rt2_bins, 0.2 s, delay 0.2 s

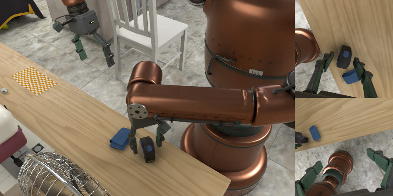R 501 -418 922, 0 24 -97, 0 -97 -24, 138. L 610 -112 802, 0 0 -100, 83 -56 0, 68. Camera 971 173 1466, -56 -43 -71, -61 80 -1

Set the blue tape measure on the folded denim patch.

0 128 128 128 128 128 128 0 128 128 127 128 128 128 130
